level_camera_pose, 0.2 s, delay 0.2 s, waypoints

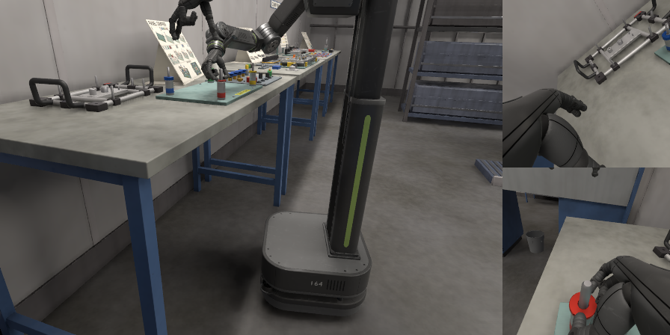R -97 148 1084, 42 85 -33, -62 0 -79, 17, tips 14 18 91, 15 59 92, 5 37 59, -8 35 52, -18 34 48. L -137 8 842, 0 100 0, 99 0 -11, 81, tips 13 11 103, 20 -89 104, 5 -90 105, -8 -33 59, -18 -33 52. Base. Camera 1071, 1 39 92, 100 -3 0
R476537521542585467438500421017t500500500i500500500m500500500r500500500l500500500 L466502461500600500599500489081t500500500i500500500m500500500r500500500l500500500 B500500500

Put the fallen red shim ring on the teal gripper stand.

R476537521542585467438500421016t500500502i500500503m500500503r500499501 Lr500500498l499500499
